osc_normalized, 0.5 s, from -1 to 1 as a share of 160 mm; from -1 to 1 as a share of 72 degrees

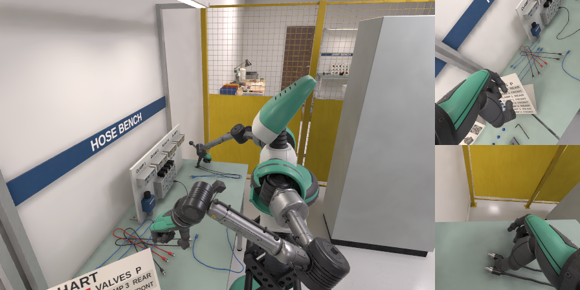R 522 -643 19, 33 -18 -93, -48 -88 0, 49, tips 15 3 125, 15 91 126, 7 44 74, -10 40 66, -22 39 60. L 291 482 380, 0 0 -100, -91 42 0, 10, tips 17 -29 107, 18 -65 108, 6 -44 74, -10 -40 66, -21 -39 60. Base. Camera 77 950 886, 18 -90 -40, -98 -20 -1

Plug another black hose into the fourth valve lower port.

[-0.013, -0.059, -0.067, 0.000, 0.000, 0.000, 0.11, 0.004, 0.028, -0.038, 0.003, -0.035, -0.045, 0.000, 0.000, 0.000, 0.000, 0.000, 0.000, 0.000, 0.000, 0.000, 0.000, 0.000, 0.000, 0.000, 0.000, 0.000, 0.80, 0.000, 0.000, 0.000, 0.000, 0.000, 0.000, 0.000, 0.000, 0.000, 0.000, 0.000, 0.000, 0.000, 0.000, 0.000, 0.000, 0.000, 0.000]
